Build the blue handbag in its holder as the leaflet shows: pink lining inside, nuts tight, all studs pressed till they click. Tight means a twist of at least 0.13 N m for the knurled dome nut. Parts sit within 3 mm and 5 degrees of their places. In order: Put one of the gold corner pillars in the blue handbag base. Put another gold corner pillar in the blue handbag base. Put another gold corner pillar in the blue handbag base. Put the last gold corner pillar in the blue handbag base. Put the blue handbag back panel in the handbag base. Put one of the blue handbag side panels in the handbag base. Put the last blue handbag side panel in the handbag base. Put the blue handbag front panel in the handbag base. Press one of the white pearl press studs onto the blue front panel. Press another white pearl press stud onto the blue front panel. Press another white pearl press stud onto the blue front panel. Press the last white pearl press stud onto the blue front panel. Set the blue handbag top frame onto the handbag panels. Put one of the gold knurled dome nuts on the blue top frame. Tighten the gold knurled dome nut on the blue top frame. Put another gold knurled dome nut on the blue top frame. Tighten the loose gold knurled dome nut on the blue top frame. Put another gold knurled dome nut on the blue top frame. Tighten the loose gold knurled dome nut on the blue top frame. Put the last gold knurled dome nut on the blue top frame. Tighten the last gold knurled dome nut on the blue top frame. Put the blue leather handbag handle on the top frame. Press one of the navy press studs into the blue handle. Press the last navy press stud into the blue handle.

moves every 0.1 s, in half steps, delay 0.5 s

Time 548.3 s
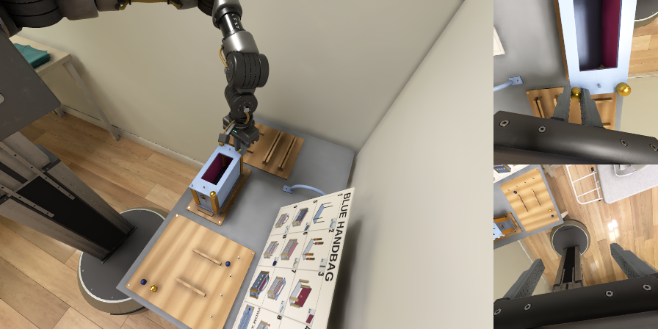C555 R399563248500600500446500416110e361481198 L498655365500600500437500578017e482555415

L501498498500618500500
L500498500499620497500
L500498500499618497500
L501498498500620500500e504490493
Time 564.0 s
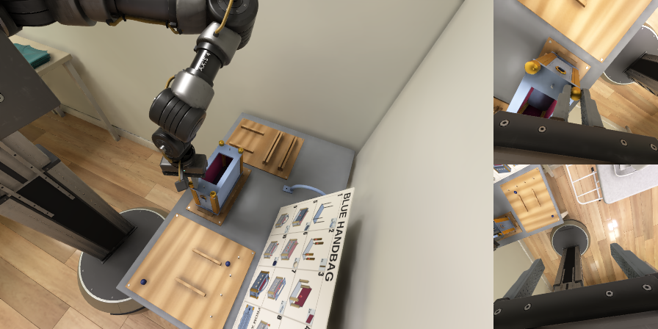C555 R399563248500600500446500416110e361481198 L462654332499600500402499518017e493556375

L500500500500626500500
L502500501499626497500
L500500500498626499500e499494497
L501500498500628500500
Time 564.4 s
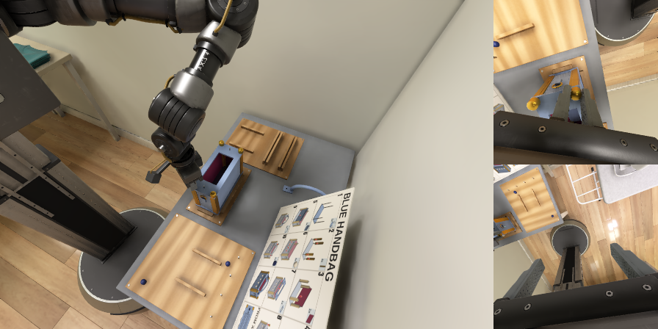C555 R399563248500600500446500416110e361481198 L462654332500600500463500593017e493555375

L501500498500628500500
L501500498500628500500
L501500498498628499500e500492496
L501500498498628499500
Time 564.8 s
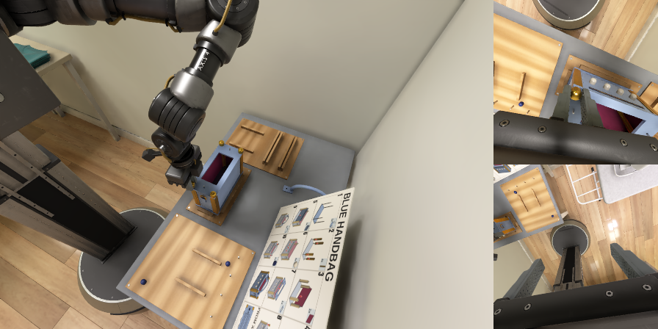C555 R399563248500600500446500416110e361481198 L462654332500600500539500592017e493554374

L501500498498628499500
L500500500500628500500
L500500500500628500500e500492493
L500500500500628500500
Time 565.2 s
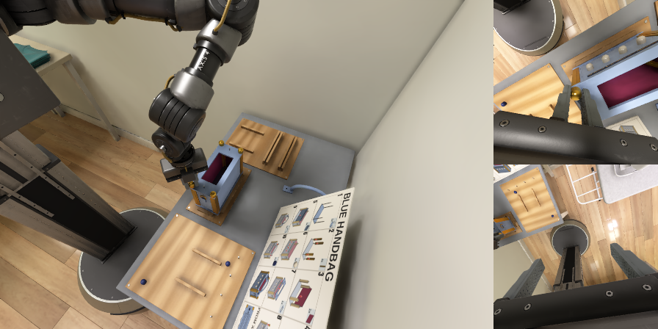C555 R399563248500600500446500416110e361481198 L462655332500600500596500528017e493553373

L500500500500628500500
L500500500500628500500e500494496
L500500500498626499500
L500500500498574499514
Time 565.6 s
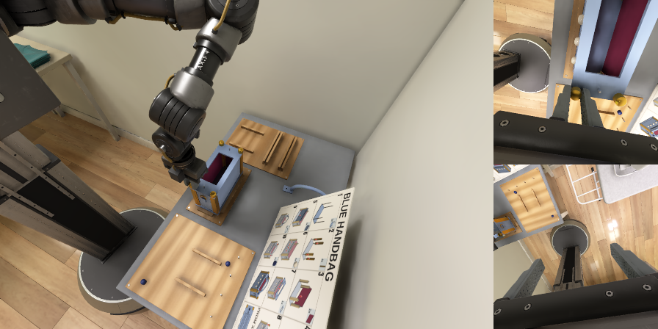C555 R399563248500600500446500416110e361481198 L462655332500600500582500443017e494552373

L500500500500482500508
L500500500500406500500e499500497
L500500500500376500500
L498500499500372500500
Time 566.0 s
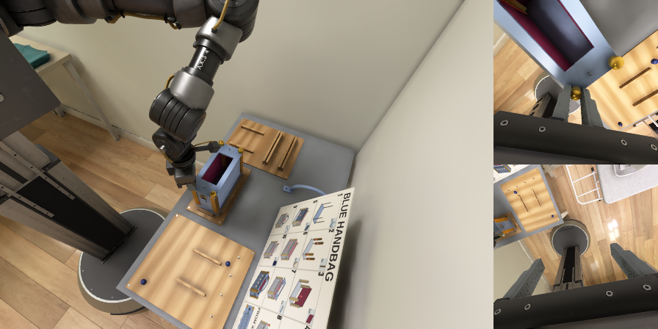C555 R399563248500600500446500416110e361481198 L462655332500600500507500400017e494551372

L497500501502372501500
L500500500500372500500e501504503
L502498501500372500500
L500500500500372500500
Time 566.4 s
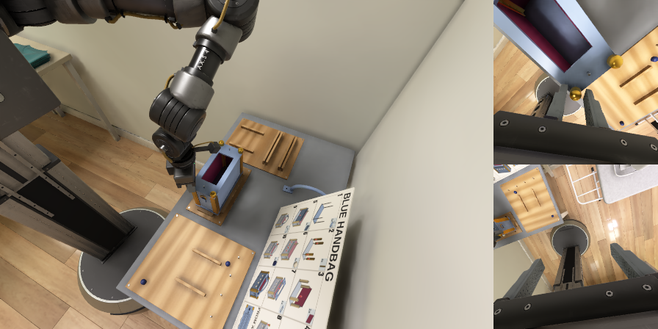C555 R399563248500600500446500416110e361481198 L462655332500600500526500403025e494551372

L500500500500372500500e501504503
L500500500500372500500
L500500500500374500500
L498500499500372500500e501506506
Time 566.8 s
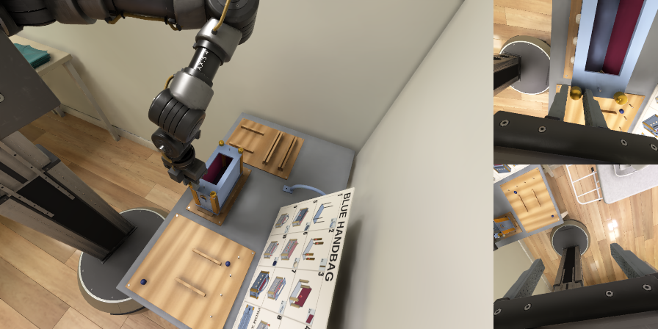C555 R399563248500600500446500416110e361481198 L462655332500600500595500470025e494552372

L500500500500372500500
L500500500500372500500e501502503
L500500500500372500500
L500500500500374500500
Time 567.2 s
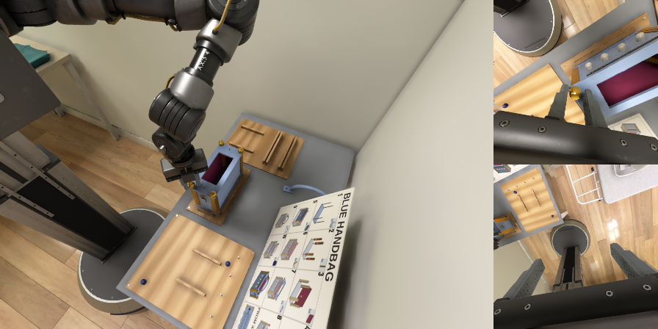C555 R399563248500600500446500416110e361481198 L462655332500600500583500555025e494554373

L500500500500372500500e499506502
L499500502500370500500
L500498500500370500500
L498500499499372502500e499502502
